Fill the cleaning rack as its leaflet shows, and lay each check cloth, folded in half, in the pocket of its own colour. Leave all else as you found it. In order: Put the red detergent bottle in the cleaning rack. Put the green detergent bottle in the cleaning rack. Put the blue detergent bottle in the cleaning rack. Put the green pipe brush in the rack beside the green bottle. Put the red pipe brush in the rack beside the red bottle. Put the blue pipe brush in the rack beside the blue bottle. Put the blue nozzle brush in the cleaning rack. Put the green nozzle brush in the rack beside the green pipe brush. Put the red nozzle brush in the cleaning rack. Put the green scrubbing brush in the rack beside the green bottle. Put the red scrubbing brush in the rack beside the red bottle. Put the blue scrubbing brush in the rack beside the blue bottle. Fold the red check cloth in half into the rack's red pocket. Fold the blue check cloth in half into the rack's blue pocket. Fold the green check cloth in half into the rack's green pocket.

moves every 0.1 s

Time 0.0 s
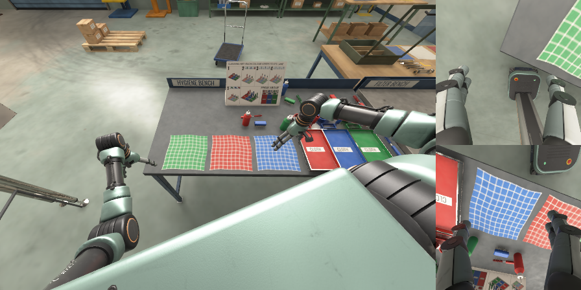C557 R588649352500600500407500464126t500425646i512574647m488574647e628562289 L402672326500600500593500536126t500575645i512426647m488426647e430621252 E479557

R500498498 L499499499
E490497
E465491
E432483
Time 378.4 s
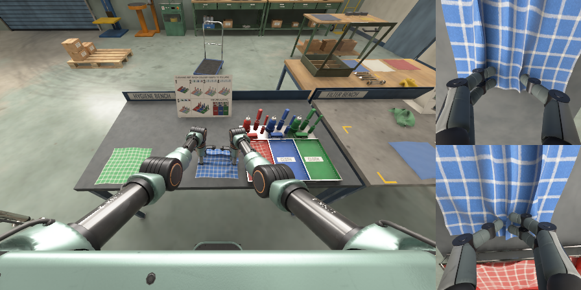C552 R525690368499600501501499600007t500483643i512508645m488506644e542602296 L478690370501600500499501400041t500529646i512472647m488472647e460598299 E500552

Rt500502500
Rt500502500i500497500m500497500
Rt500502500
Rt500502500i500498500 Lm500496501
Rt500503500i500498500m500496499
Ri500498500
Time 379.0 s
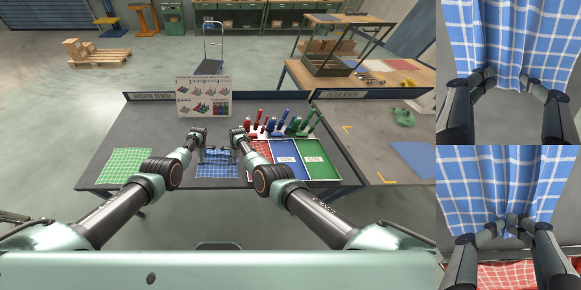C552 R525690369499600501501499600002t500485644i512505645m488504645e542602296 L478690370501600501499501400041t500529646i512472647m488472647e460598299 E500552

Rt500503499i500498499m500496499
Ri500497499m500496499
Rm500496499 Lt500500499
hold
Rt500502502i500501500m500502500
Rt500503501
hold
Rt500503500m500500499 Lt500500501
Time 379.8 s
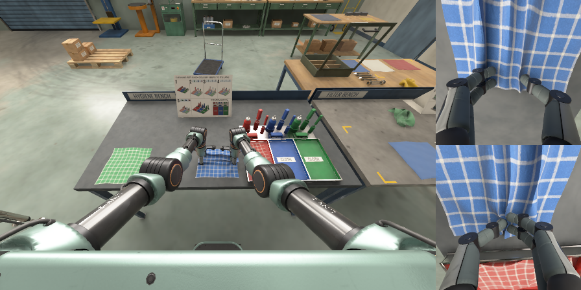C552 R525690368499600500501500600000t500489644i512505645m488505645e542602296 L478690370501600501499501400041t500529645i512472647m488472646e460598299 E500552

Rt500503500
Rt500503500
hold
hold
Lt500501500
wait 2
R500500498500499501500 L499498498499499499500t500501501
R501497498 L499495498
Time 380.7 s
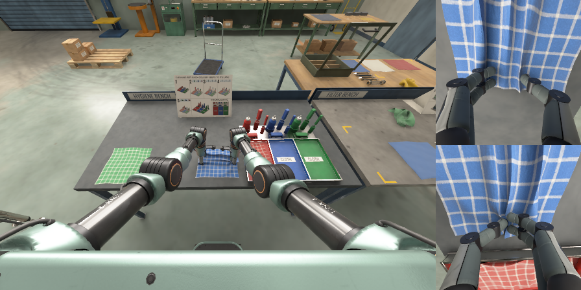C552 R525690368499600500500500600000t500490645i512506645m488505644e542602296 L478690370501600500500500400042t500530646i512471647m488470647e460598299 E500552

R501494499 L499491498499500498500
R500491498t500502500 L499488497499500497500m500499500
R499489497501500501500 L498487496500500497500t500499499m500502499
R500488498501500502500 L498488495m500503499
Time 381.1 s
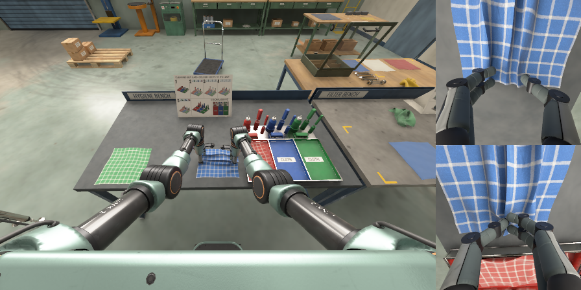C552 R525687367497600500500500600000t500491645i512505645m488505644e542606292 L478685369505600500500500400042t500530646i512471647m488469647e460603295 E500552

R501488499500500502500 L499490496500500499500
R501489500 L500493497
R500491500 L500497498
R500493499
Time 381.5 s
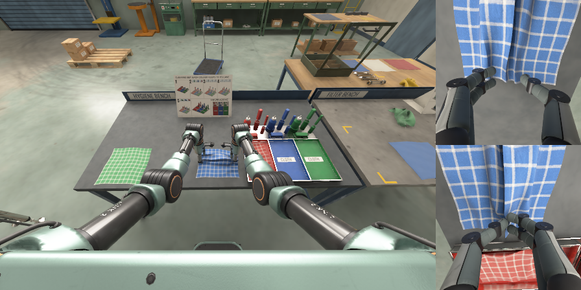C552 R525683368496600500500500600000t500491645i512505645m488505644e542607291 L477684368505600499500499400041t500529645i512471647m488471647e460605292 E500552

R500495498
hold
hold
hold
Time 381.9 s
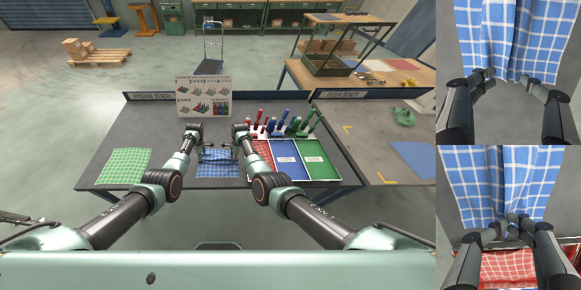C552 R525682368496600500500500600000t500491645i512505645m488505644e542607291 L477683369505600499500499400041t500529645i512471647m488471647e460605293 E500552

hold
hold
hold
R500496499 L500497498500500499500t500506500i500495500m500495500
R500493498 L501496498500500498500t500508500i500493500m500493500
